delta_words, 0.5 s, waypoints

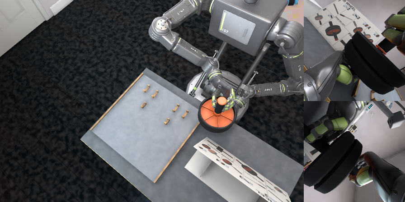R 218 939 423, -40 -10 -91, 91 4 -40, 24, tips 16 27 124, 20 66 125, 4 66 125, -13 66 122, -27 63 109. L 220 1089 422, -97 17 -19, -19 3 98, 25, tips 16 -26 124, 21 -66 125, 5 -66 125, -12 -65 122, -28 -63 109. Base. Camera 1156, -8 89 44, 100 8 0

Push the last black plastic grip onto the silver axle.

R left 1 up 12 cw 1 tipright 1 close 15t499533487i501480493m500490496r501494498l500500500 L right 2 up 10 tipright 1 close 15t503466487i499519493m500511496r500504499l500500500 B500500500
